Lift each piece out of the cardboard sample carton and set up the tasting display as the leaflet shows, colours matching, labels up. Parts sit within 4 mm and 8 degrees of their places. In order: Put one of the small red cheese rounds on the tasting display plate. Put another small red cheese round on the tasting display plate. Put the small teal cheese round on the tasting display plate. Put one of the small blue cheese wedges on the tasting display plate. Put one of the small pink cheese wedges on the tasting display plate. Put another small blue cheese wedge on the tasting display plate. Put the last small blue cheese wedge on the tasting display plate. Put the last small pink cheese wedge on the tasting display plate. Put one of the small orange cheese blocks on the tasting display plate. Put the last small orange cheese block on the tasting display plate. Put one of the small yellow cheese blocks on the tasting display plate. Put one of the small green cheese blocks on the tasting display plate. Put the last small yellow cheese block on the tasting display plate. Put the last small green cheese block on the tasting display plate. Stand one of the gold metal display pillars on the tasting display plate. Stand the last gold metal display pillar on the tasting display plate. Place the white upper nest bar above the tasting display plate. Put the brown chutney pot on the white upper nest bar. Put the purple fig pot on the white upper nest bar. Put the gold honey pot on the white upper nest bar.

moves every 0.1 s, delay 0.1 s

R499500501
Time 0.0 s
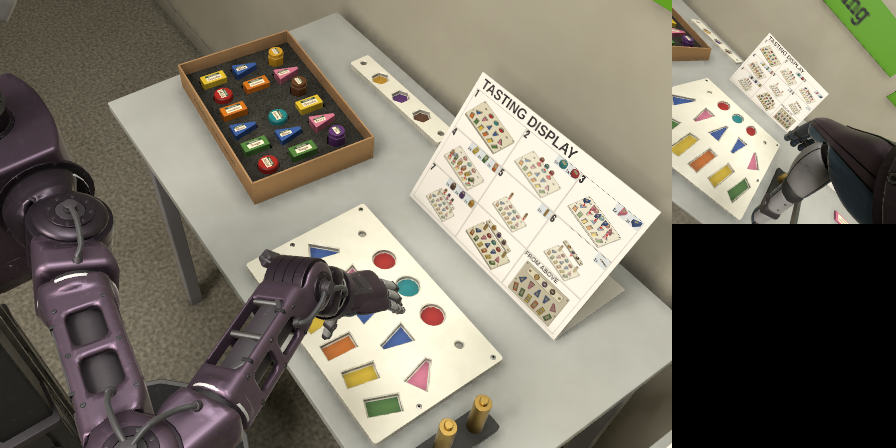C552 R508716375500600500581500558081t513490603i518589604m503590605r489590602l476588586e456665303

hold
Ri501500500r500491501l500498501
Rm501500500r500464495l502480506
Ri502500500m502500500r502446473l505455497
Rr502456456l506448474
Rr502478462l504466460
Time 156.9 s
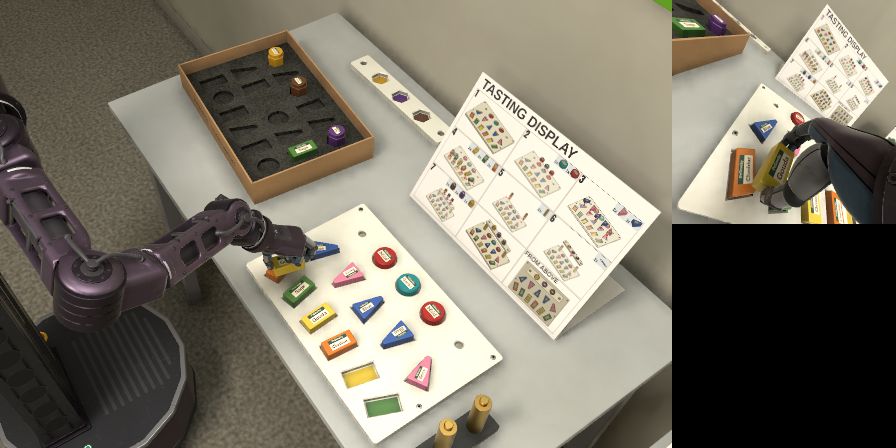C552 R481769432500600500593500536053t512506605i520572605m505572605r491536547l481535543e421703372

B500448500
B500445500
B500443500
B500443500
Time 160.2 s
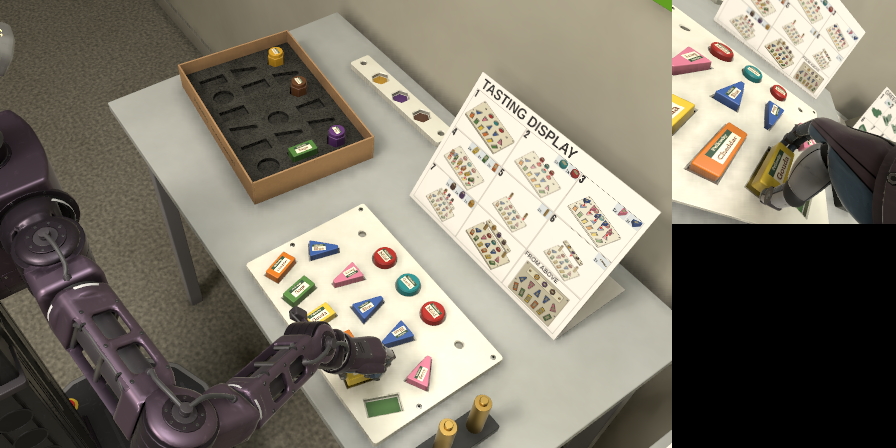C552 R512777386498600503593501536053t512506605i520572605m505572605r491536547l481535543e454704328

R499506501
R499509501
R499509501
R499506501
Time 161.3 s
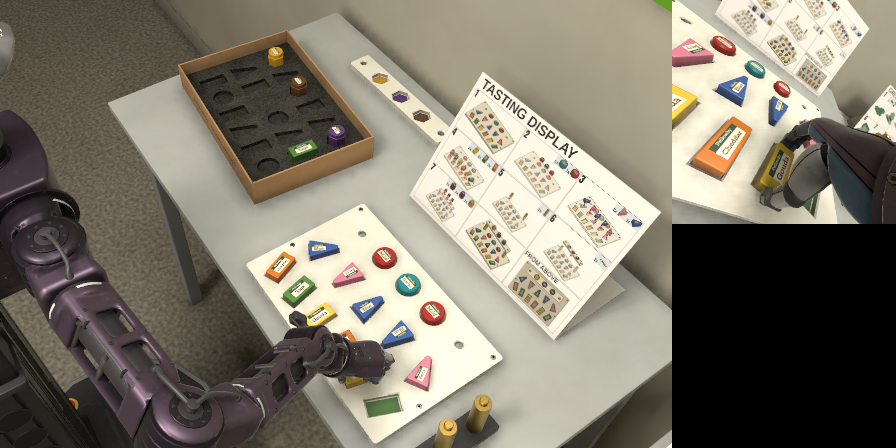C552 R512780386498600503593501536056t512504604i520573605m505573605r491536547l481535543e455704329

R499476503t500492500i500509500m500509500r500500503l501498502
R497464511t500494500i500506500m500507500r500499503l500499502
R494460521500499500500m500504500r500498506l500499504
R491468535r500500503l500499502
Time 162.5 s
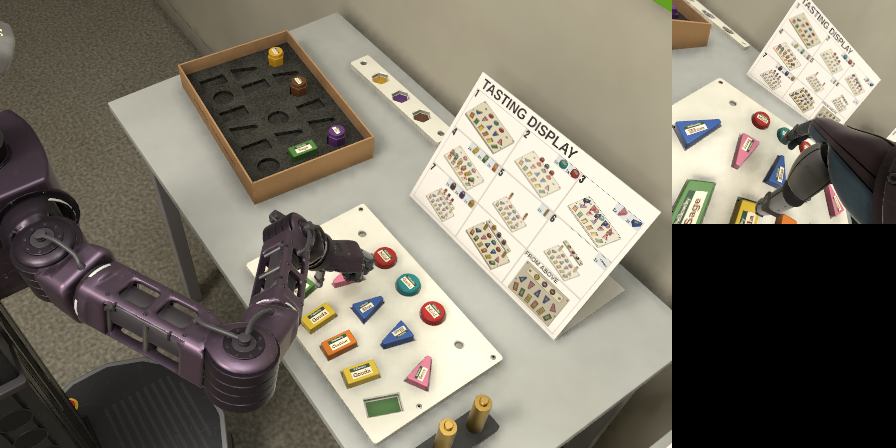C552 R503762426499600502592500540072t512497604i520581606m505581605r492534555l482533550e473702351

R487499554500499500500e518499551
R486499554500498499500e514498552
R487499553
R487499554500498499500
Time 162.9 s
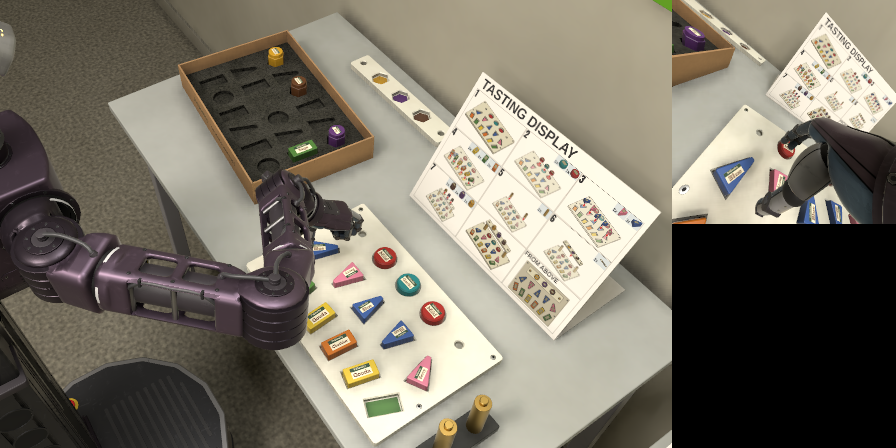C552 R498762448499600501591501542072t512497604i520581606m505581605r492534555l482533550e481701372

R486500553e503496553
R486500554500498500500e499492555
R487499553e494494553
R486499553500499499500e491501551
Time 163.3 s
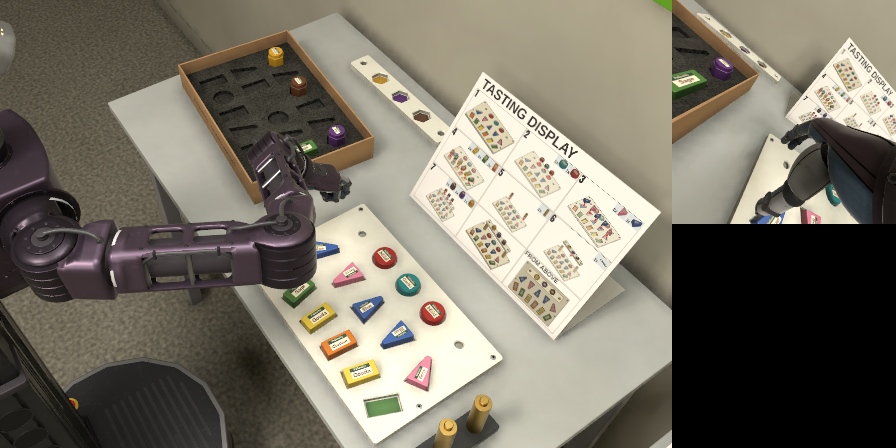C552 R493763471499600500590501544072t512497604i520581606m505581605r492534555l482533550e482700395

R486499553500498499500e487503549
R487499553e484504548
R487500553
R487501552501498499500
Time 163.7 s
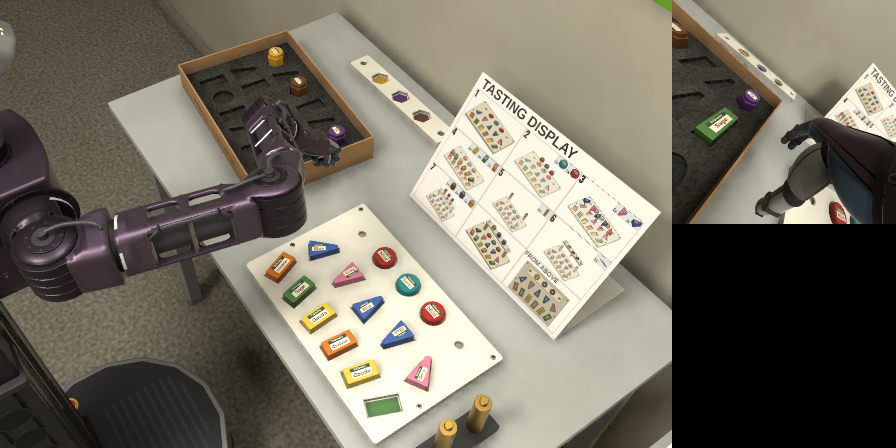C552 R488763493499600500589501546072t512497604i520581606m505581605r492534555l482533550e477701416

R487503549
R490508537
R493511525500499499500
R497511512
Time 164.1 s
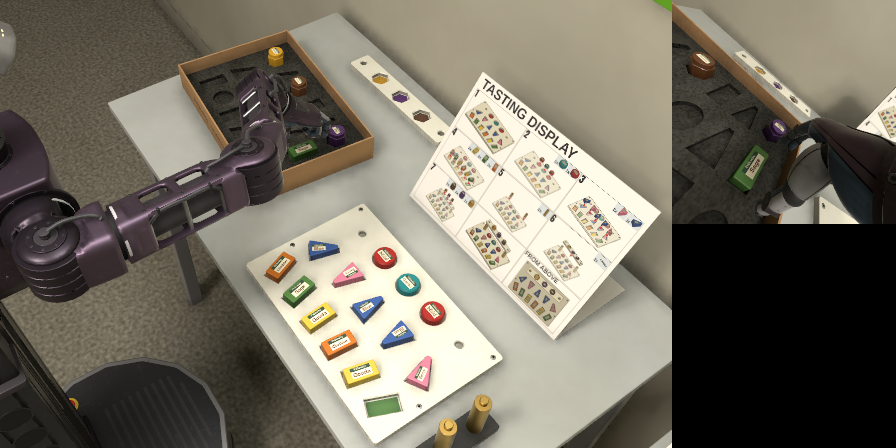C552 R483765513500600500588500547072t512497605i520581606m505581605r492534555l482533550e465707436

R499508504
hold
R499501499
hold
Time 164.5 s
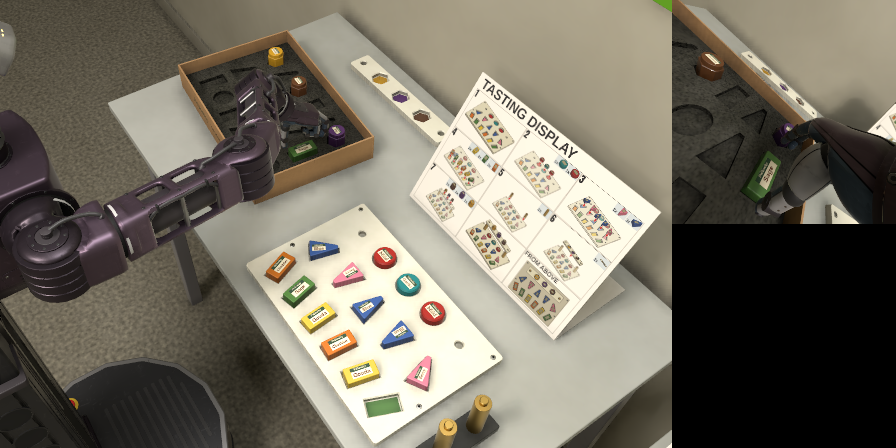C552 R482768515500600500588500548072t512497605i520581606m505581605r492534555l482533550e464708437

hold
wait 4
R498500499
hold
hold
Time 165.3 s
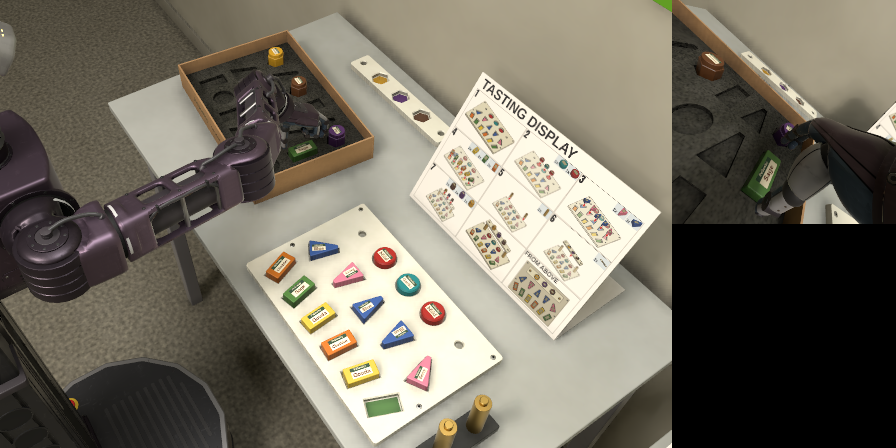C552 R482768515500600500588500548072t512497604i520581606m505581605r492534555l482533550e464708437

hold
R499510500t500503500m500498500e498504501
R499520500t501509501i500496500m500495500r500500499l500500499e496509501
R499521500t500503500i500499500m500498500r500499500l501500500e495512503
R499515500t500509501i500495501m500495500r500500499l500500499e497512499
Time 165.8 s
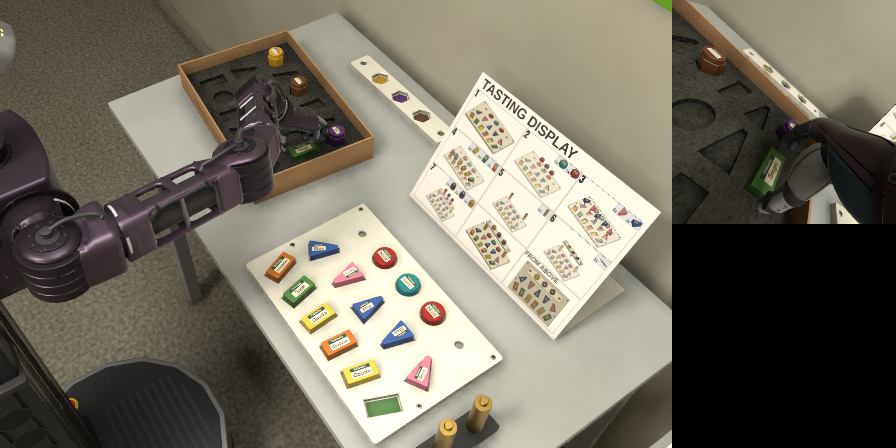C552 R482772515500600500588500548067t513500605i520580606m505580605r492534555l482533550e464710438

R498507500t500497499i500501500m500501500r500500501l500500501
hold
Rt500495499i500502499
R499500500
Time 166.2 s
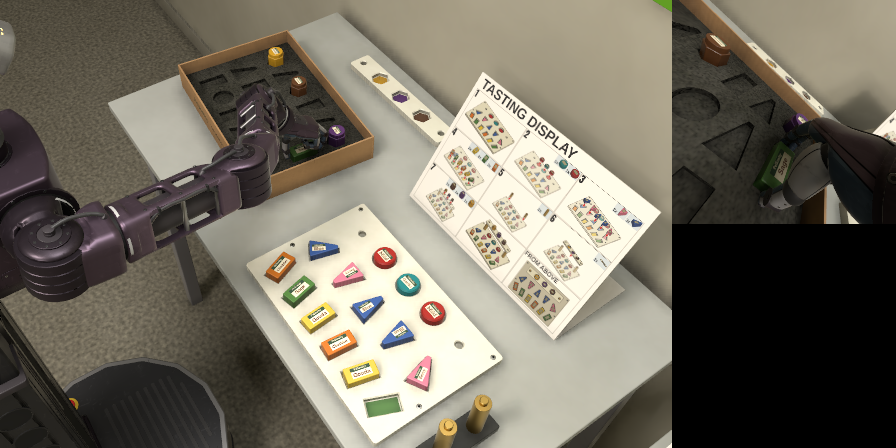C552 R482776515500600500588500548064t513502605i520579606m505578605r492534555l482533550e463713438

hold
Rt500506500i500490500m500490500
R499498499i500494500
Rt500506500i500495500m500495500e501503498
Rt500502500
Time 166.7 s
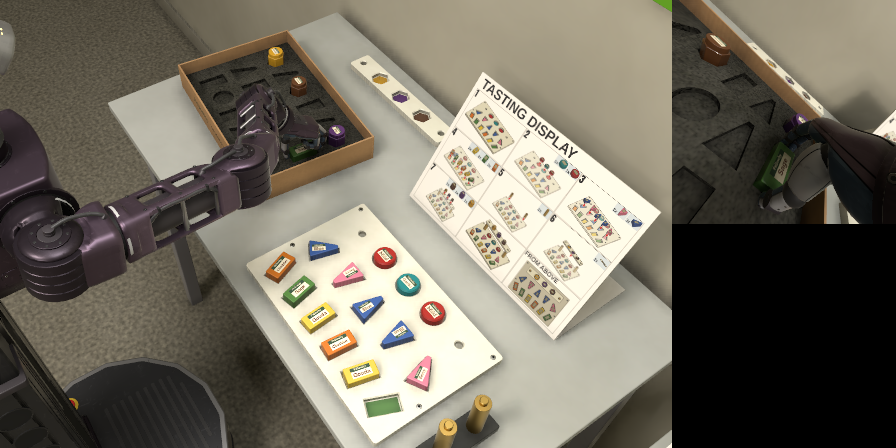C552 R482776515500600500588500548056t513504604i520573605m505572605r492534556l482533550e463713438

Rt500509500i500496500m500497499r500500499l501500499
Rt500515500i500493500m500492499r500500497l501500498
R499498500t501520499i499490500m500490499
R499496500m500490499l501500498
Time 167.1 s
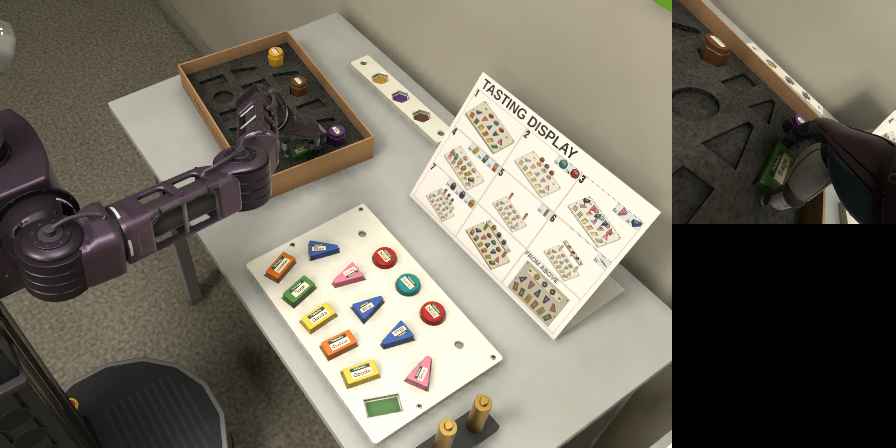C552 R482776515500600500588500548054t513506604i520572605m505572605r492534555l482533549e463714437

R499489500t501519498i499490499m500489498r500500498l501500498
R499479500r500500498
R501470492500501500500r500500498l500500498
R505465477500502500500
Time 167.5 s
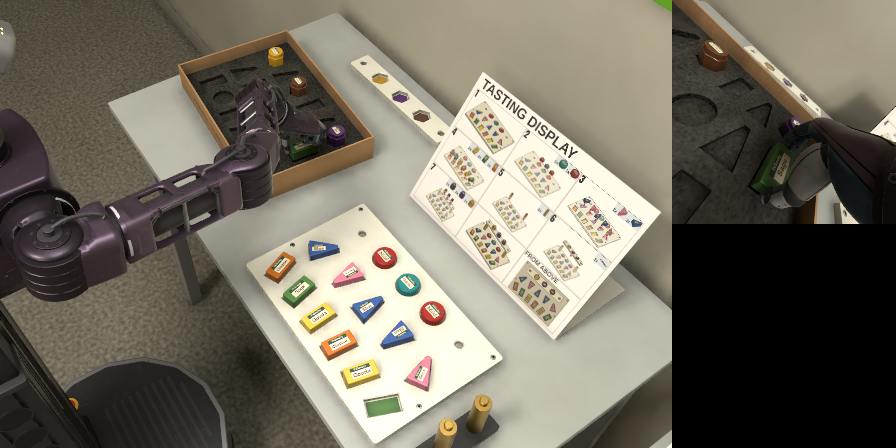C552 R482772515500600500588500548053t513506605i520571605m505571605r492534552l483533547e464712437

R509471462500502500500t501520498m500490499r500500498l500500498e526474467
R513482452500503500500e527472458
R514493446
R514498444499503501500r500501498l500501499
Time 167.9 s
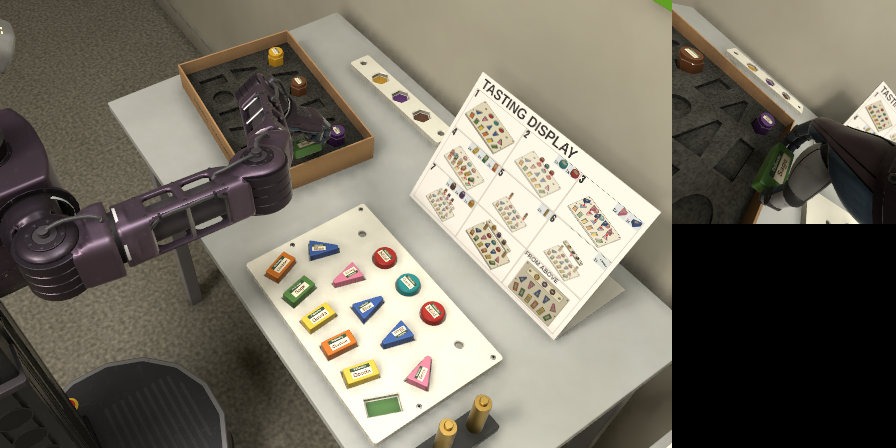C552 R486761502501600500589499545053t513506605i520571605m506571605r492534550l482533545e473702424

R514500443499504501500
R514501444499504500500
R514501444499503500500
R514500445499503500500
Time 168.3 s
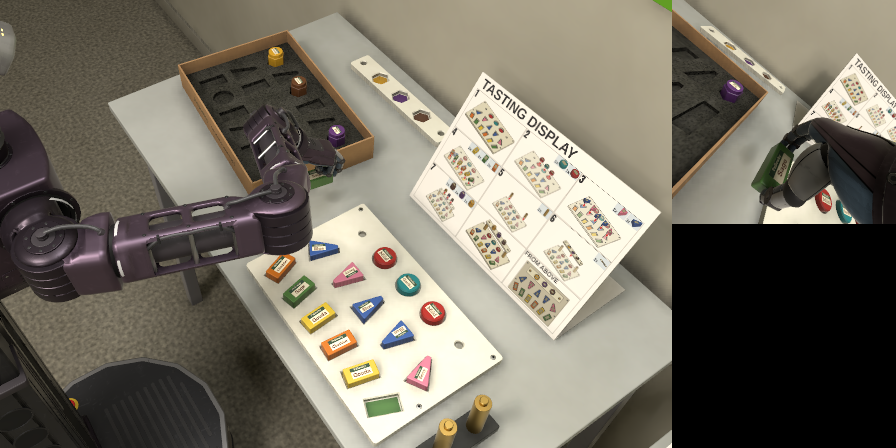C552 R492760479501600500591499541053t513506605i520571605m506571605r492535548l482534544e481700403

R513500445500503501500m499490498r500501499l500501499
R513499445500503501500
R513500445499503500500
R514500446499503500500
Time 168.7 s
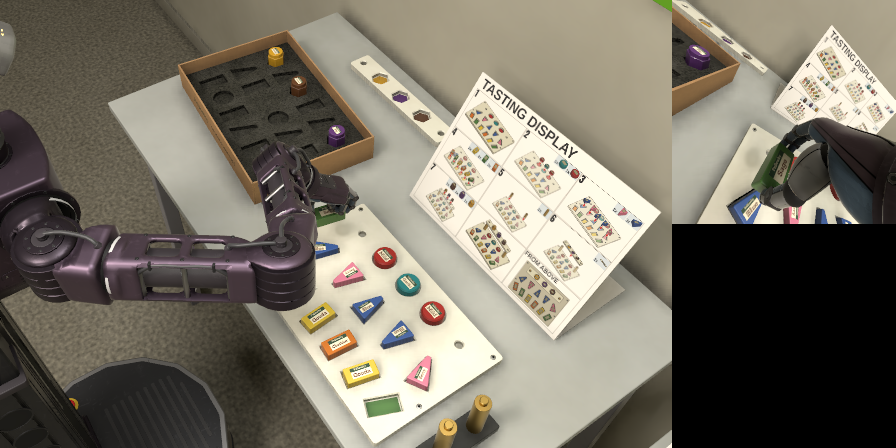C552 R498760456500600501593500537053t513506605i520571605m505571605r492535548l482534543e482701380

R514500446499503500500
R514499446500504500500
R514499445500504500500
R513499445500503500500
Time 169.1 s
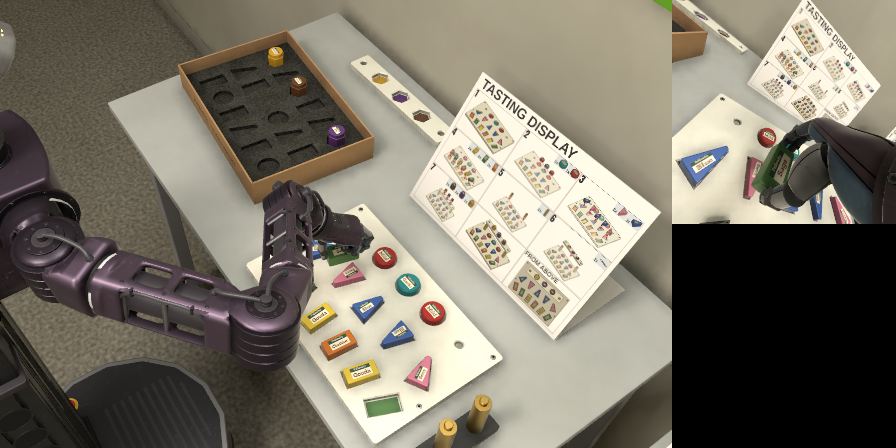C552 R504761433500600500594500533053t513506605i520571605m505571605r492536547l482535543e477701359

R513499446499503500500
R514500447499503500500
R514500446499504500500
R514499445500503500500
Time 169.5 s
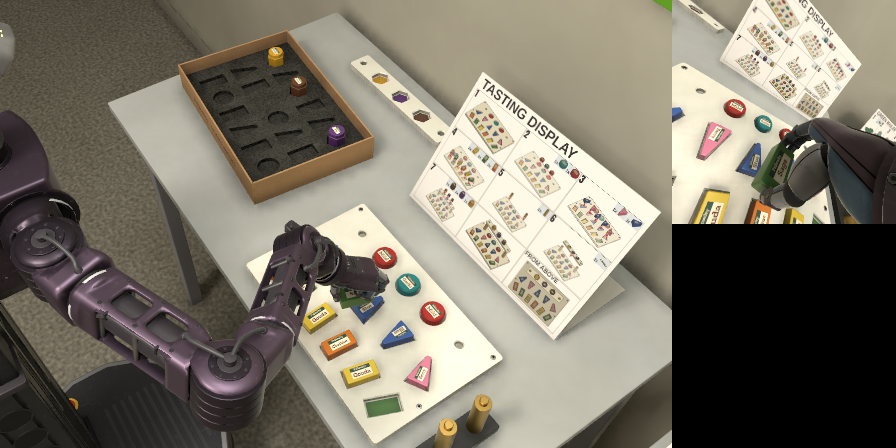C552 R511760411500600500596500529053t513506605i520571605m505571605r492536547l482535543e467702341

R514500446500503500500e471498470
R514501446500503500500e473500475
R514508448499504500500e476503480
R512517453e482505486
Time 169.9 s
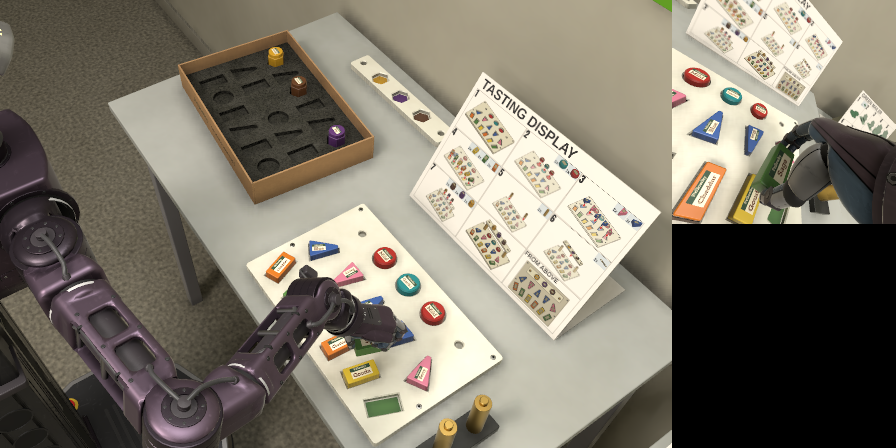C552 R517761388500600500597500524053t513506605i520571605m505571605r492536547l482535543e455702328

R509524464500503500500
R505527479
R502522493500502499500
R500515499
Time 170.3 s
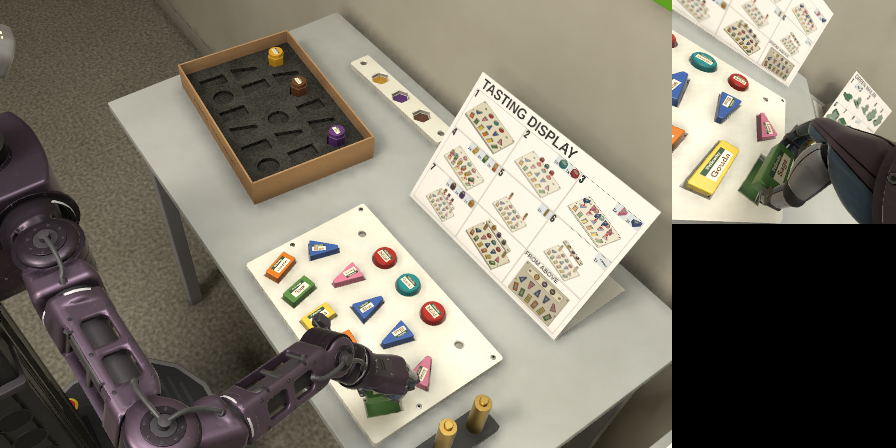C552 R521770372500600500598500521053t513506605i520571605m505571605r492536547l482535543e450704325

R499509501
R499506501
R500504501
hold
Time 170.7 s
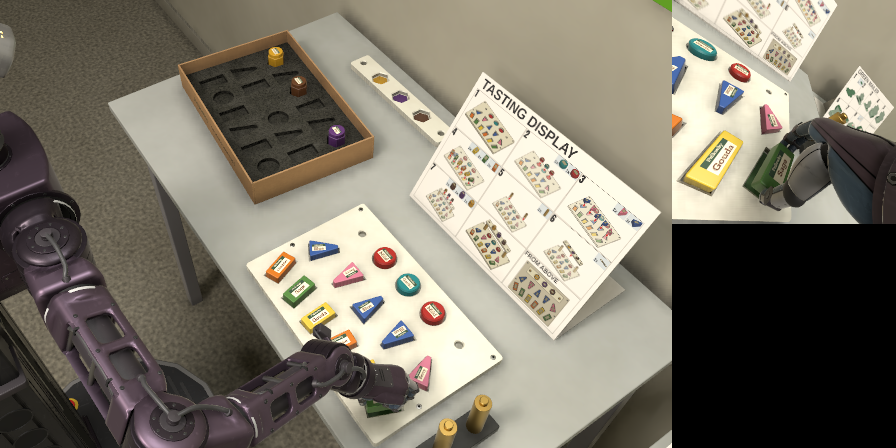C552 R521775372500600500598500520053t513506605i520571605m505571605r492536547l482535543e452704326

hold
R499499501
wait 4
R500499502
hold
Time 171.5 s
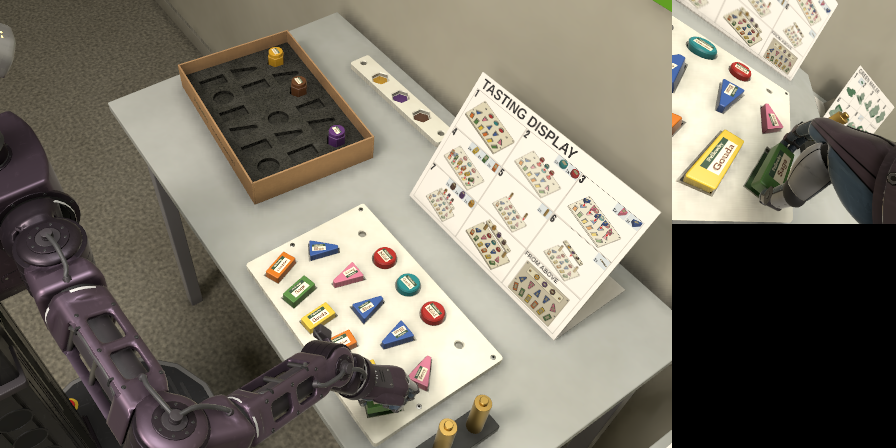C552 R521775372500600500598500520053t513506605i520571605m505571605r492536547l482535543e452704326

hold
hold
R500504501500499501500
R502508501
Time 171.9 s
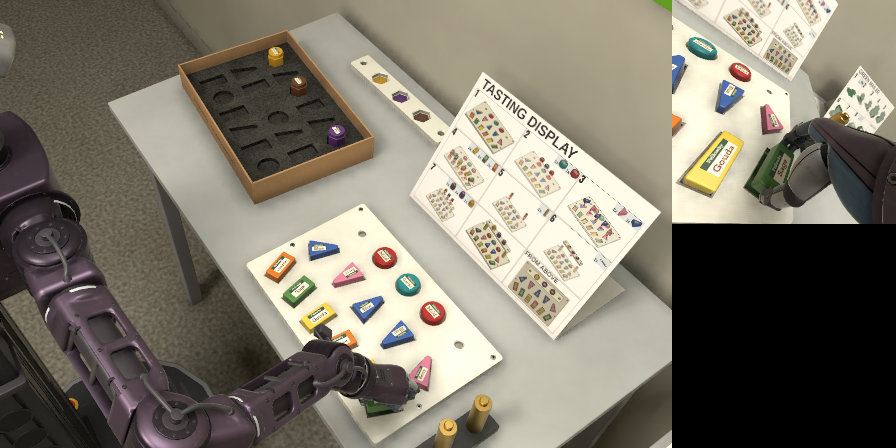C552 R521775372500600500598500520053t513506605i520571605m505571605r492536547l482535543e452704326

R501511501
R500510501500499500500
R499508501t500520498i500491500r499501499l500501500
R499505501
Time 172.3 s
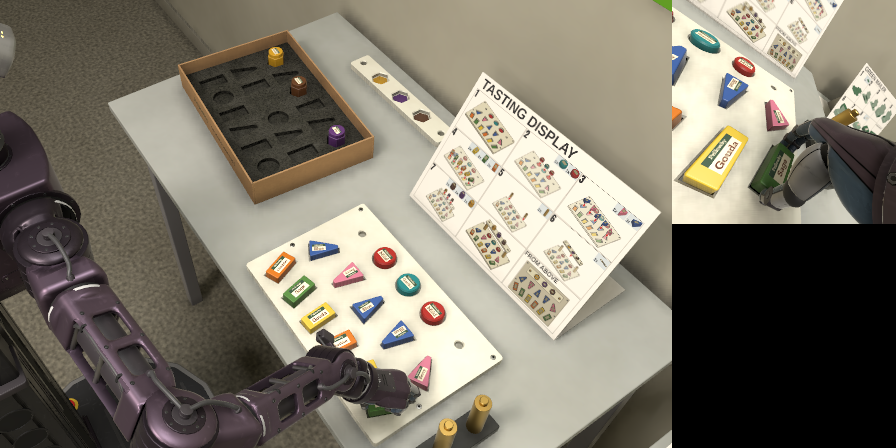C552 R522780372499600500598501521053t513506605i520571605m505571605r492536547l482535543e454705327

hold
R500501501
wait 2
R500500501t500515499i499493500m500493499
Rt500505500i500498500m500498500
Rt500499500i500501500m500501500
R499498500t500497500i500503500m500503500
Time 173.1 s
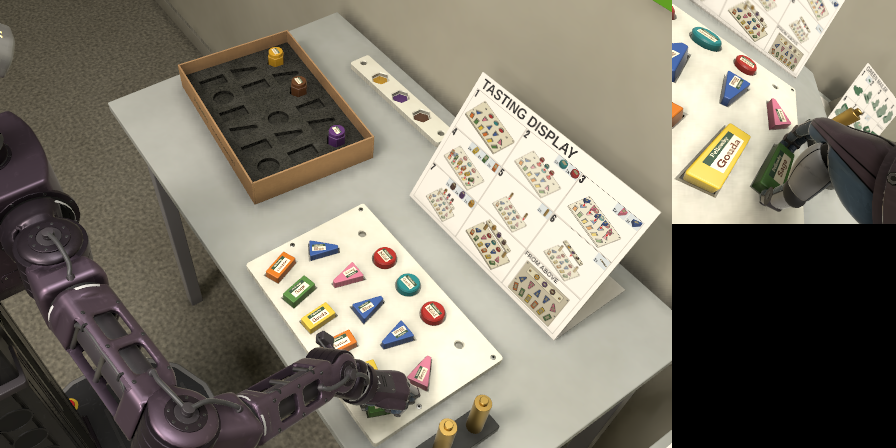C552 R522780372499600500598500521055t512504604i520572605m505572605r491536547l482536543e454705328

R499488500t500496500i500505500m500505500
R500476501t500494500i500507500m500508500r500499503l500498502
R500463500499496500500t500496500m500506500l500499502
R502453498500492500500t500499500i500503500m500503500r500498506l500499504
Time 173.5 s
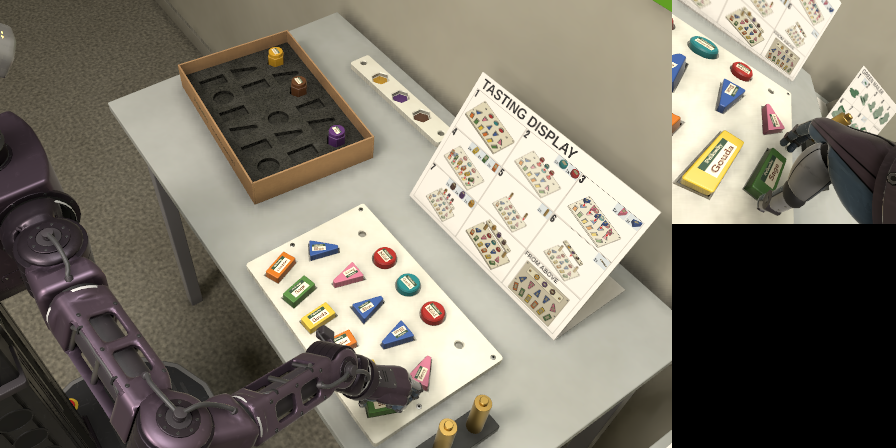C552 R522774372499600500598501522066t512499604i520578606m505578605r491536548l481534544e453704326

R507448494500489500500r500499503l500499502
R512451490500488500500l501498503
R521459483500488500500r500500502l501499503
R530471476500488500500l501500503
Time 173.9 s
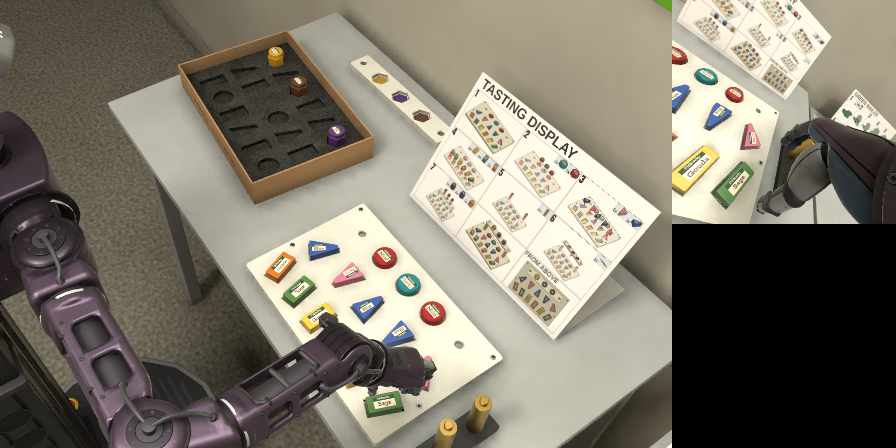C552 R527752367500600500592500538068t512499604i520579605m505579605r491534552l482533548e449702324

R536486471500488500500
R537497470500488499500r500500502
R529507477500490499500
R519512484499493499500
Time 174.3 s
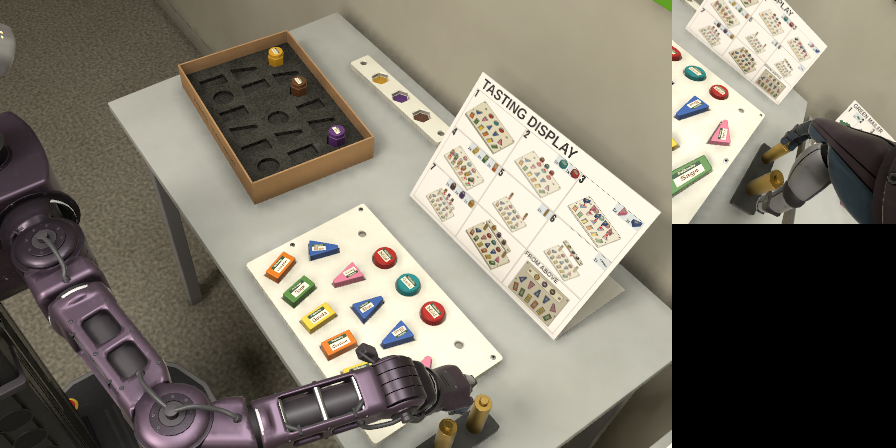C552 R540749357499600501586500551068t512499604i520579605m505579605r491534555l482533550e455702328

R508512492499496499500
R502508497
R499504500
hold
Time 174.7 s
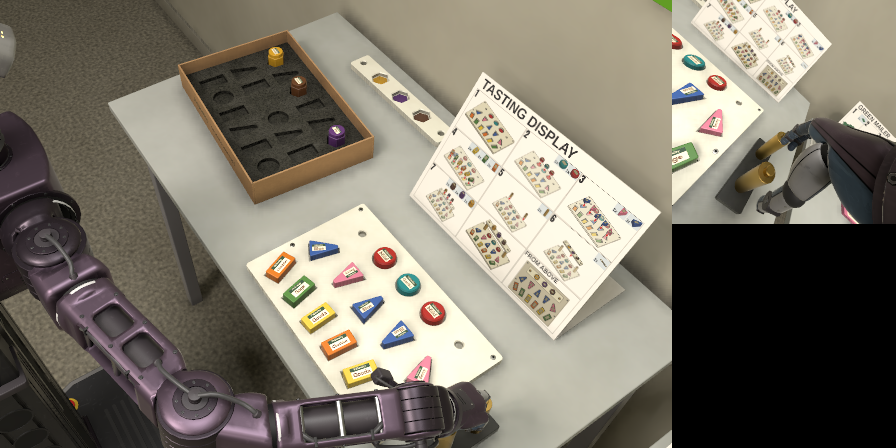C552 R544754354500600501583500556068t512499604i520579605m505579605r491534555l482533550e460703333

hold
hold
R499506501t500512500i500489500m500488500
R499512501
R499515501t500511500i500489500m500489500
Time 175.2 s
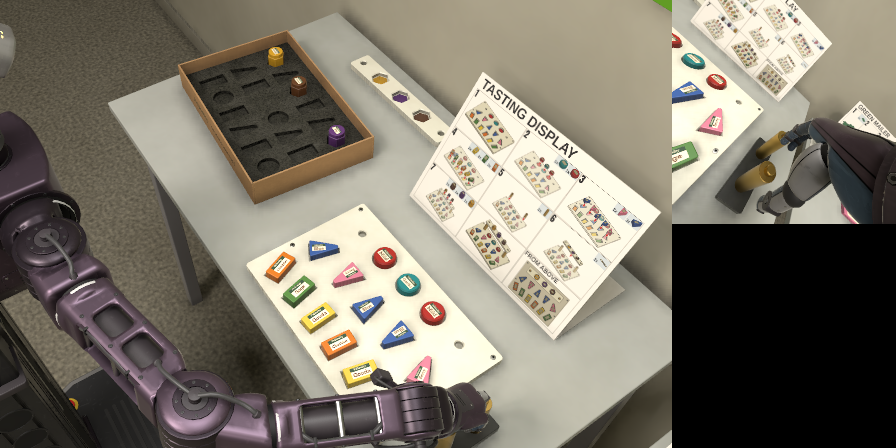C552 R544755354500600500583500556064t512501605i520577606m505577605r491534555l482533550e460703333

R499514500t501504500i500499500m500498500
R499514501t500502500i500498500m500498500
R499514501t500504499i500497499m500497499
R499511501t500499500i500500499m500499500
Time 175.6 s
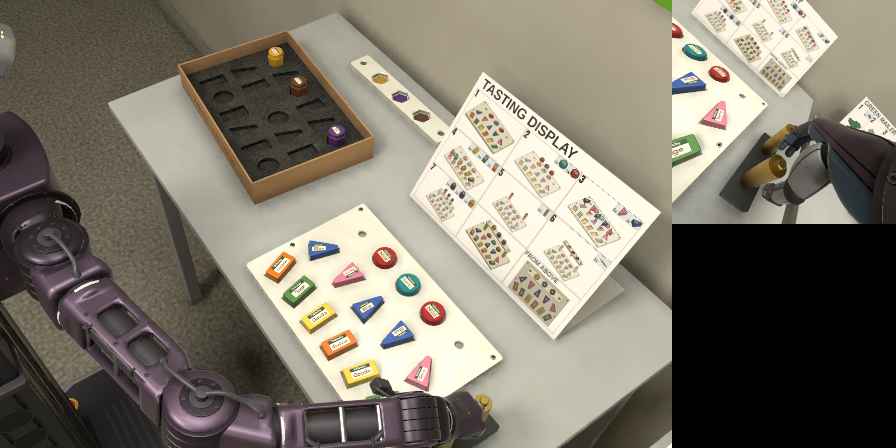C552 R544762354500600500583500556044t513511605i520568606m505567605r491534555l482533550e461705334

R498508501t500507499i500496499m500496499r500500499
Rt500499500i500501500m500501500r500499500
hold
R499499501i500501501
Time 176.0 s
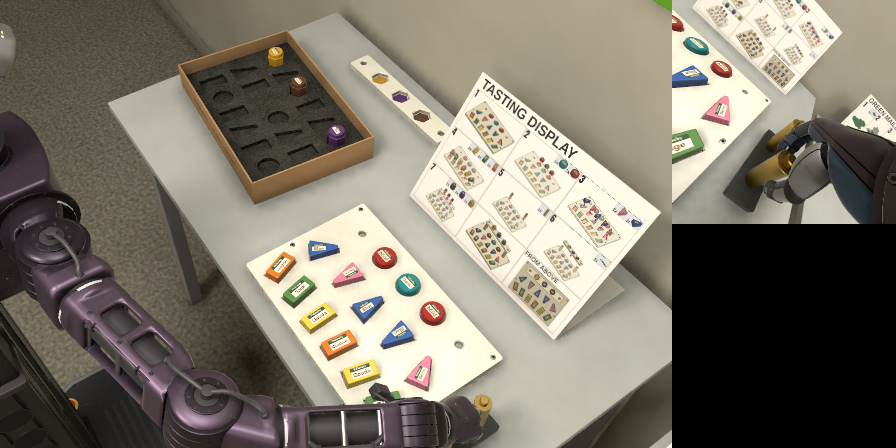C552 R544765354500600500583500556038t513515604i520566605m505565605r491534555l482533550e461705334

hold
hold
Rt500512500i500489500m500489500
R499498500i500488500
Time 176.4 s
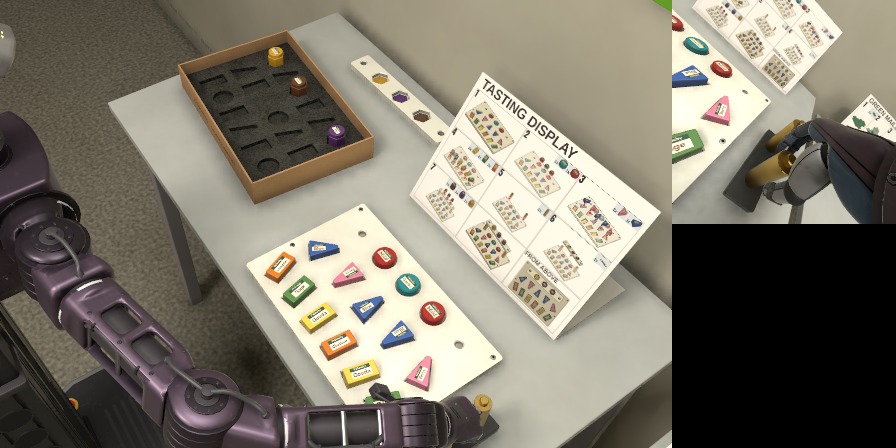C552 R544765354500600500583500556038t512514604i520565606m505565605r491533555l482533550e461705334

Rt500511500i500489499m500489500
Rt500503499i500498499m500500499
Rt501510497i499495498m500498498r500501498l500500498
Rt502518494i499492497m500495497r500500497
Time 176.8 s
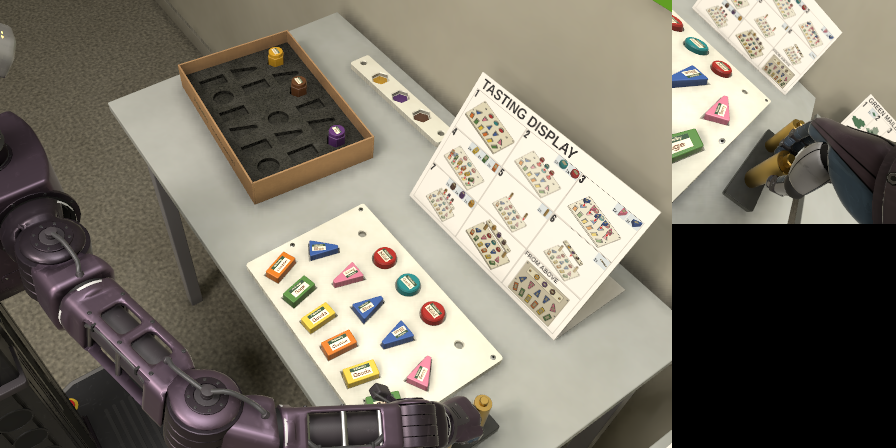C552 R544765353500600500583500556024t512521604i520557605m505557605r491533555l482533550e461705334

R498497501t502518494i498491497m500493497l501500498
R498493501t502518494i498489497m500492497r500500498l501500498
R499483501t502517495i498488497m500492498r500500498
R498475505r500500498l500500498
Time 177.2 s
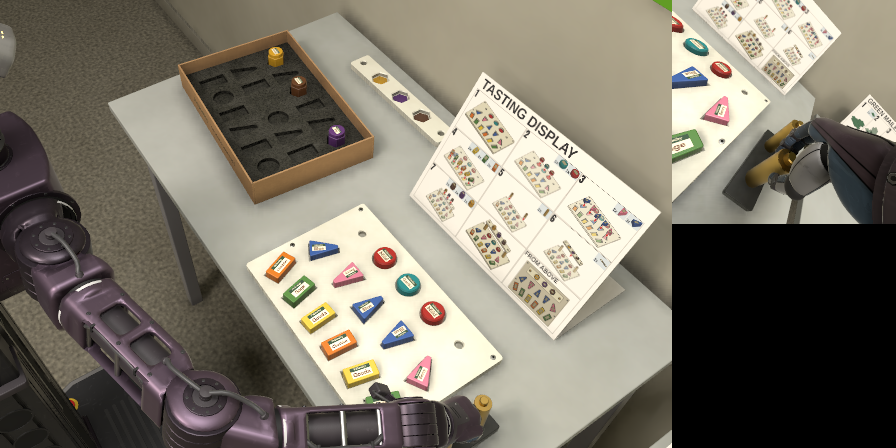C552 R544763353500600500583500556021t512524604i520558605m505557604r491534552l482533547e461705334

R494473520r500500498l500500498
R489476535
R486484547t502518494i499489497r500501498l500501498
R485493551
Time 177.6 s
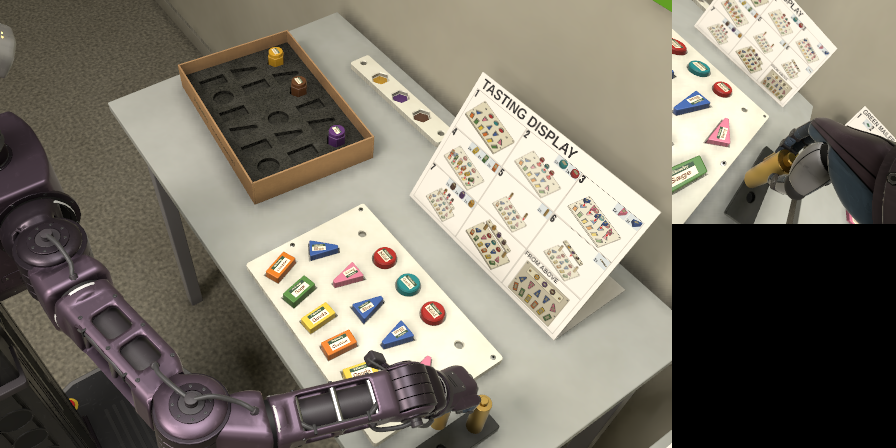C552 R541753363500600500583500556021t512523604i520557605m505556604r492533550l482533545e459703332

R485498553
R485499554r500501498l500501499
R485499553
R484499554
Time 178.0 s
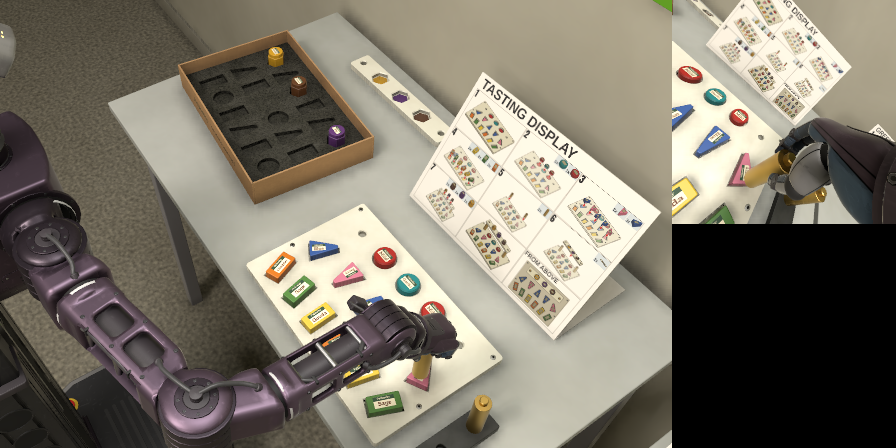C552 R535753387500600500583500556021t512523604i520557605m505556604r492535548l482535543e462703335

R484499554
R485499553
R485499553
R484499553
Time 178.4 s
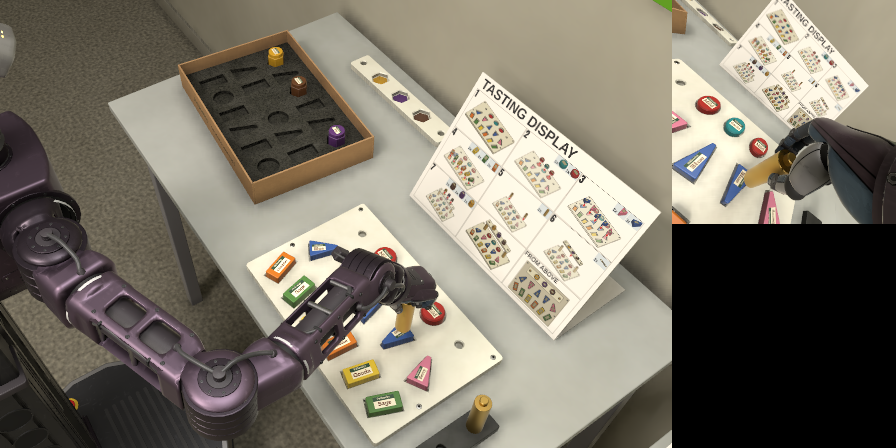C552 R530753406500600500583500556021t512523604i520557605m505556604r492535547l482535543e466703340

R484499552
R484499553
R485499553
R485499552
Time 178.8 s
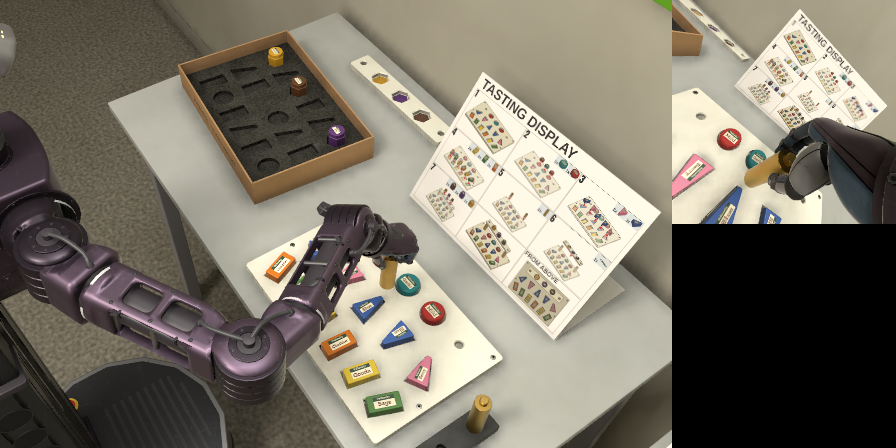C552 R523753430500600500583500556021t512523604i520557605m505556604r492535547l482535543e476705356

R485498552
R484499553
R484500552
R485503548e509478542
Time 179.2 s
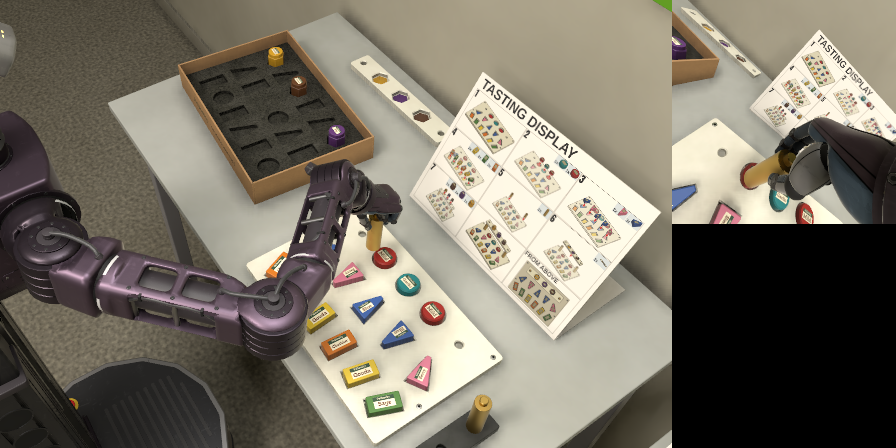C552 R517753452500600500583500556021t512523604i520557605m505556604r492535547l482535543e481707373

R488508537e506475534
R493510524
R495511511
R498507503
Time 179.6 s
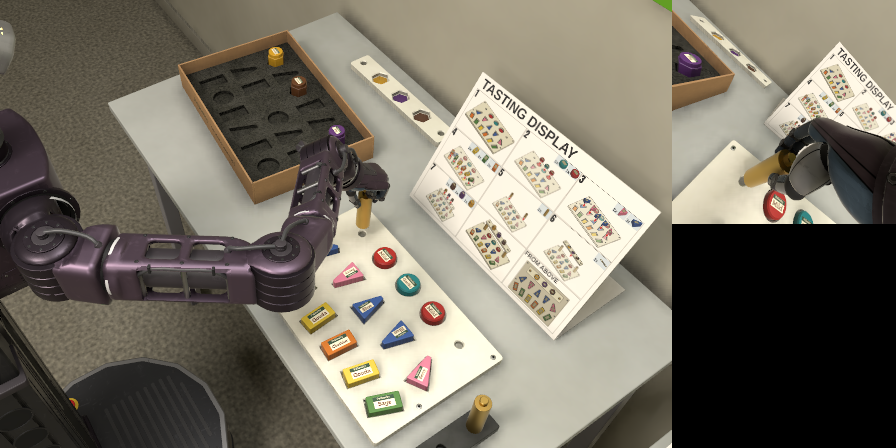C552 R514757463500600500583500556021t512523604i520557605m505556604r492535547l482535543e482701383

R499506500
R498505500
hold
hold
